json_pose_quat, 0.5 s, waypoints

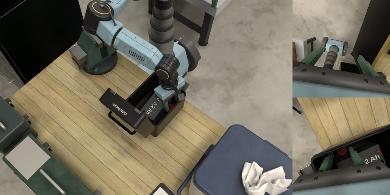R 451 -512 65, 21 -4 -98, -17 -99 0, 50. L 350 -68 237, 0 0 -100, 0 -100 0, 110. Camera 740 -990 1123, -32 36 -88, 76 65 -1
{"right": {"position": [0.451, -0.512, 0.065], "rotation": [0.011, 0.991, -0.084, 0.108], "gripper": 0.050}, "left": {"position": [0.350, -0.068, 0.237], "rotation": [0.000, 1.000, 0.000, 0.000], "gripper": 0.110}}

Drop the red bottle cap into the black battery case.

{"right": {"position": [0.444, -0.514, 0.133]}, "left": {"position": [0.350, -0.068, 0.238]}}
